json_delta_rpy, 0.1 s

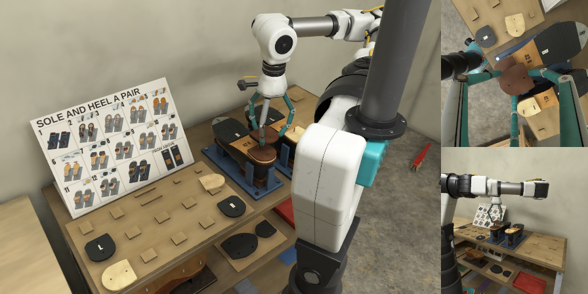R 285 -285 186, 2 0 -100, 20 -98 0, 69, tips 0 -39 199, 36 21 199, -37 21 199. Base. Camera -67 510 823, 42 -66 -62, -84 -54 0

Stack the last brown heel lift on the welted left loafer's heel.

{"arm": {"position": {"x": -10.9, "y": -20.7, "z": -1.8}, "grip": 0.31}}
